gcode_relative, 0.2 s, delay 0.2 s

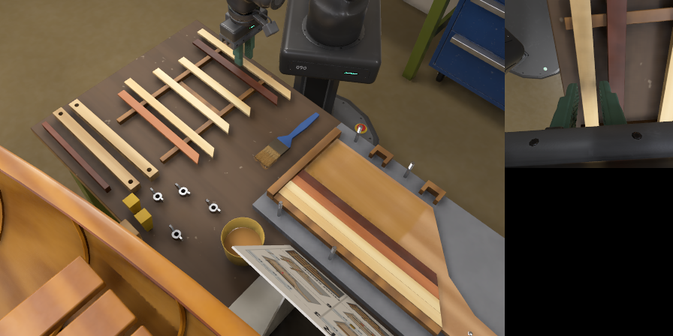R 229 -215 36, 0 0 -100, 81 -58 0, 24. Base. Camera 1040 -97 846, -52 -6 -85, -14 99 2

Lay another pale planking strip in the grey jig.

G91 G1 X0.0 Y-0.4 Z-1.9
